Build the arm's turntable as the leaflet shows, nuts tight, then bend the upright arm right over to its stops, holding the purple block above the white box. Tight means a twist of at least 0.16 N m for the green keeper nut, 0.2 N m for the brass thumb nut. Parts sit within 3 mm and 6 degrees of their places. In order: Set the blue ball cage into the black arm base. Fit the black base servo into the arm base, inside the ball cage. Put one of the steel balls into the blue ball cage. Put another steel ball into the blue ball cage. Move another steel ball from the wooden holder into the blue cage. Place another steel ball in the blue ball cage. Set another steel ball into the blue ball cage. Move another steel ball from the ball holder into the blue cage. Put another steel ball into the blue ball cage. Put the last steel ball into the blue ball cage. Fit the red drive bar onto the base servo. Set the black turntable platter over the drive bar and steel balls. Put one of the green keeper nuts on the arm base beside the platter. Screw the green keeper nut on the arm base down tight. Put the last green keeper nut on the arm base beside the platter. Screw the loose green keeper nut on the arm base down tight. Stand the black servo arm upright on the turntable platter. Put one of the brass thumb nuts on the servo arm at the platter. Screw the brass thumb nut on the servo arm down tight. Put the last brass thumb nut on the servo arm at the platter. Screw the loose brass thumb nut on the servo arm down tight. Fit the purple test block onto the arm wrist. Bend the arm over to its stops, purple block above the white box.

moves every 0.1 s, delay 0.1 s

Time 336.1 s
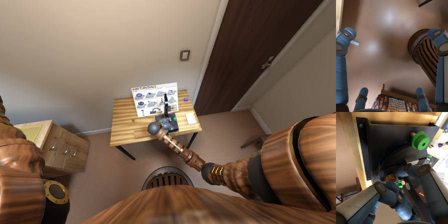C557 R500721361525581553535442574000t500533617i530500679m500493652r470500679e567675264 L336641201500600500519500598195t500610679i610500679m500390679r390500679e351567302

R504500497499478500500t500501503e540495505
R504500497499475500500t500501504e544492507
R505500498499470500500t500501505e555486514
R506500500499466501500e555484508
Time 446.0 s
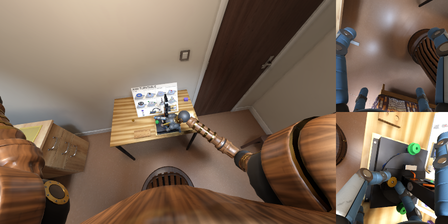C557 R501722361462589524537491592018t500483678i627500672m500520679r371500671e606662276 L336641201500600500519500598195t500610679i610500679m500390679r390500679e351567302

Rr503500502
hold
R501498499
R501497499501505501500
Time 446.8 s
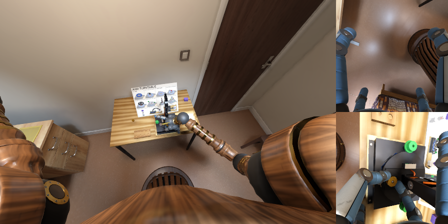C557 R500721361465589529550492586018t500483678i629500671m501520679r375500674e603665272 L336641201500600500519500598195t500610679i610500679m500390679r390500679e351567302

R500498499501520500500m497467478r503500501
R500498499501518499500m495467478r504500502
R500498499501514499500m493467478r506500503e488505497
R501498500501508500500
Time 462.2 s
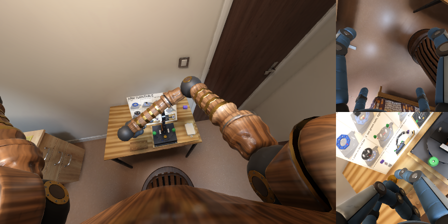C557 R445697346500582557501557418000t500533617i520501683m500494651r481501682e532601351 L336641200500600500519500598195t500610679i610500679m500390679r390500679e351567300

B512497500
hold
hold
hold
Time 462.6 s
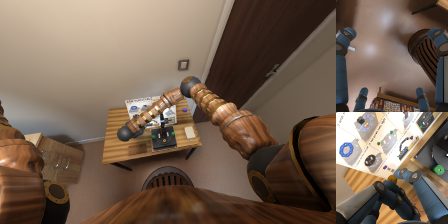C557 R445697346499582557501557418000t500533617i520501683m500494651r481501682e531601351 L336641199500600500519500598195t500610679i610500679m500390679r390500679e350567300

hold
hold
hold
hold
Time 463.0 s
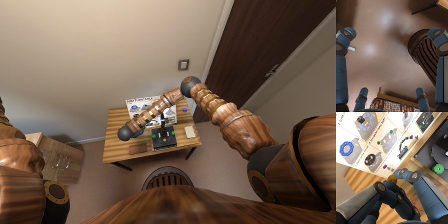C557 R446697347500582557501557418000t500533617i520501683m500494651r481501682e532601353 L336642201500600500519500598195t500610679i610500679m500390679r390500679e351567302

hold
hold
hold
Re496494501
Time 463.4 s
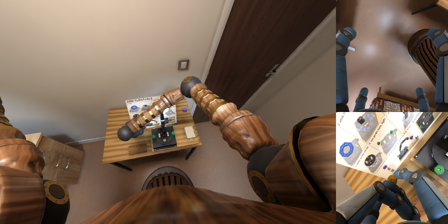C557 R446696347500582557501557418000t500534617i520501683m500494651r481501682e532601352 L336642200500600500519500598195t500610679i610500679m500390679r390500679e351567302

Re490485502
Re487479503
Re486480502
hold
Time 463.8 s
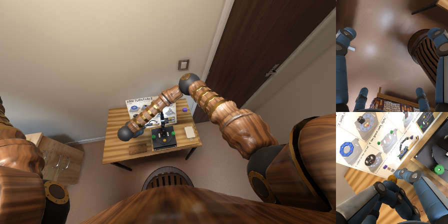C557 R446697347499582558501558418000t500533617i520501683m500494651r481501682e527594353 L336642200500600500519500598195t500610679i610500679m500390679r390500679e351567302

hold
hold
R503497500497505501500
R504495500493510502500
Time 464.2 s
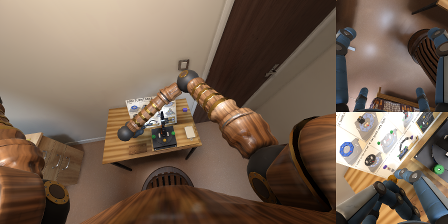C557 R446697347500582557500557418000t500533617i520501683m500494651r481501682e528593354 L336642200500600500519500598195t500610679i610500679m500390679r390500679e351567302

R505497500489517503500e511508501
R507500501487523504500e513513500
R511504504487529504500e515519498
R514507506487533503500e516522496
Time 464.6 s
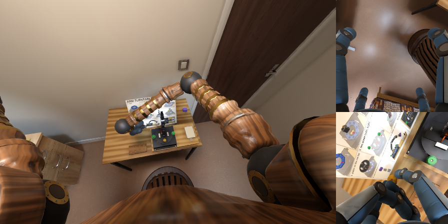C557 R448696347510591541472542414000t500533617i520501683m500494651r481501682e534599354 L336642200500600500519500598195t500610679i610500679m500390679r390500679e351567302

R517508509488535502500e514522495
R519510511490537500500e511521494
R520511511492537497500e507521493
R522511511493537495500e504518493
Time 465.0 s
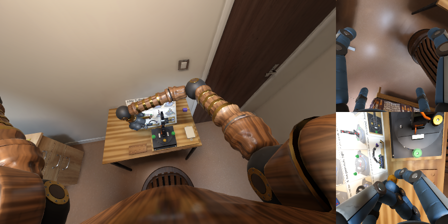C557 R456701351524596515429528436000t500533617i520501683m500494651r481501682e540608351 L336642200500600500519500598195t500610679i610500679m500390679r390500679e351567302

R525511510495538493500
R528510508497538491500
R532510504500538489500
R536509502502538488500e508511496
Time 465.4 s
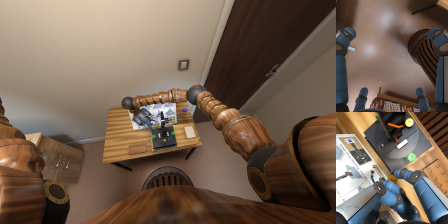C557 R466705354536593493409533476000t500533617i520501683m500494651r481501682e542614349 L336642200500600500519500598195t500610679i610500679m500390679r390500679e351567301

R539508499503536486500e509498502
R540507497505534485500e509488507
R534507497505528487500e508492505
R526507497504521490500e505501501
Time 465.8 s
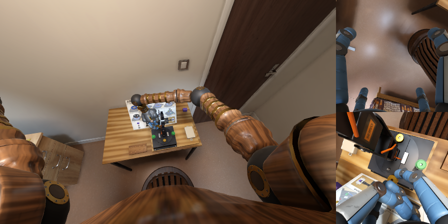C557 R484710353546585473421552533000t500533617i520501683m500494651r481501682e549615350 L336642200500600500519500598195t500610679i610500679m500390679r390500679e351567301

R515511498502512494500
R506514499500504497500
R502509499
R501503499
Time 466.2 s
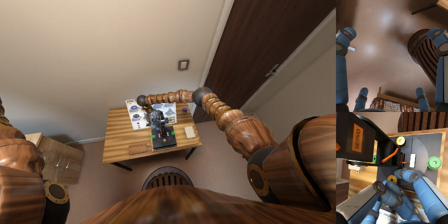C557 R489715352548582468432558545000t500533617i520501683m500494651r481501682e549617348 L336642200500600500519500598195t500610679i610500679m500390679r390500679e351567301

hold
hold
hold
hold
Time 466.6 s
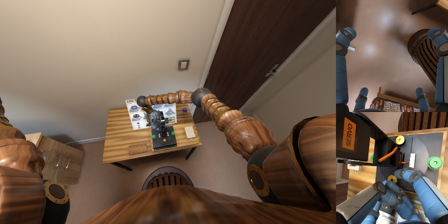C557 R489715352548582468432558545000t500533617i520501683m500494651r481501682e549617348 L336642200500600500519500598195t500610679i610500679m500390679r390500679e351567301

hold
R501499500
hold
hold
hold
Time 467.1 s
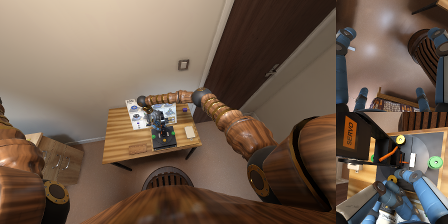C557 R490715352548582468432558545000t500533617i520501683m500494651r481501682e549617348 L336642200500600500519500598195t500610679i610500679m500390679r390500679e351567301

R501501498
R501502497
R501503497
R501503498
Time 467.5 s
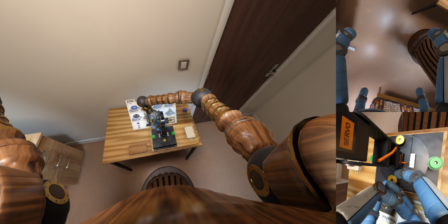C557 R489716352548582468432558545000t500533617i520501683m500494651r481501682e549618348 L336642200500600500519500598195t500610679i610500679m500390679r390500679e351567301

hold
hold
hold
hold
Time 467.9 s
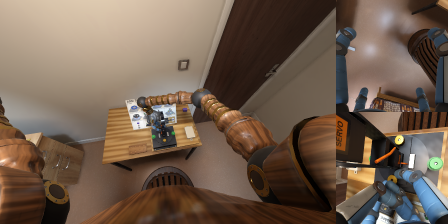C557 R489717352548582468432558545000t500534617i520501683m500494651r481501682e548618348 L336642200500600500519500598195t500610679i610500679m500390679r390500679e351567301

hold
R500500499
hold
R501500499
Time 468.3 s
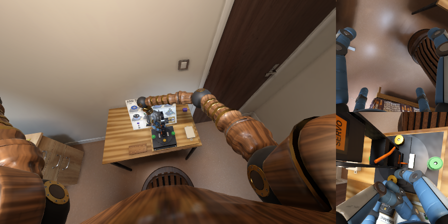C557 R489717352548582468432558545000t500533617i520501683m500494651r481501682e548618348 L336642200500600500519500598195t500610679i610500679m500390679r390500679e351567301

R501501499
hold
R501501499
R501502499
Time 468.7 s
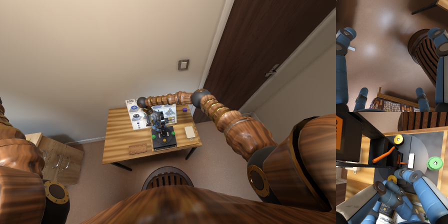C557 R489718352548582468432558545000t500534617i520501683m500494651r481501682e548619348 L336642200500600500519500598195t500610679i610500679m500390679r390500679e351567301

R501504499501500500500
R501505499
R501505499
R501504499
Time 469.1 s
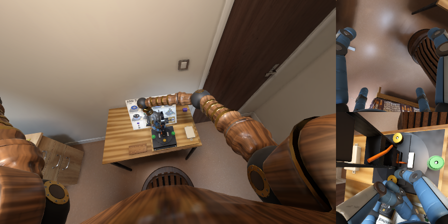C557 R489720352548582469432557546000t500533617i520501683m500494651r481501682e547619347 L336642200500600500519500598195t500610679i610500679m500390679r390500679e351567301

hold
hold
R502500499500507501500
R503500501500516501500
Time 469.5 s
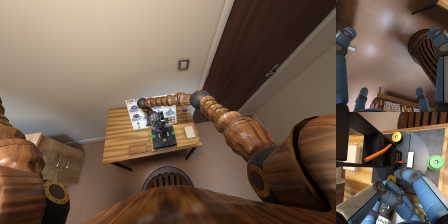C557 R489720352546582467434557548000t500533617i520500682m500494651r480501682e548620347 L336642200500600500519500598195t500610679i610500679m500390679r390500679e351567302

R504500502500526501500e515507498
R505500502500533500500e523509496
R506500502500538500500e531513493
R506500501500540501500e538515491
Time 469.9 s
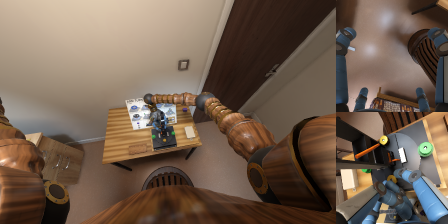C557 R490720352530582452457557570000t500533617i520499683m500494651r481501682e555623346 L336642200500600500519500598195t500610679i610500679m500390679r390500679e351567301

R506500500500541501500e544517486
R506499499500541501500e547520481
R506499499499541501500e549522476
R506500498499541501500e548524470
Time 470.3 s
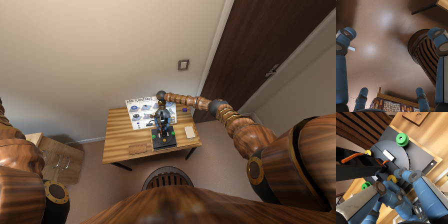C557 R490720352497582443505557582000t500533617i520499683m500494651r481501682e574630340 L336642200500600500519500598195t500610679i610500679m500390679r390500679e351567301

R506500498500539501500e546524465
R506500497500536501500e540523462
R504500497500530501500e530520466
R503499498500522501500
